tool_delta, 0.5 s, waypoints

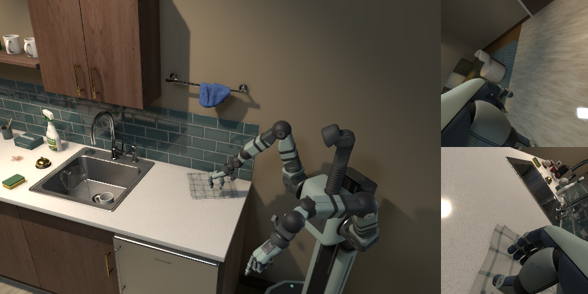R 50 1094 1470, -1 100 0, -98 0 21, 34, tips 13 16 104, 17 62 105, 3 63 105, -11 63 102. L 189 893 766, 0 100 0, 88 0 48, 61, tips 13 11 103, 13 -89 104, 6 -37 62, -8 -33 56. Camera 2086, 3 50 87, 100 -7 0

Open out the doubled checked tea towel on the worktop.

R493505538500500466499t500499500i500500500m500500500r500500500 L500500500500500500499t500500500i501500500m500500500r500500501
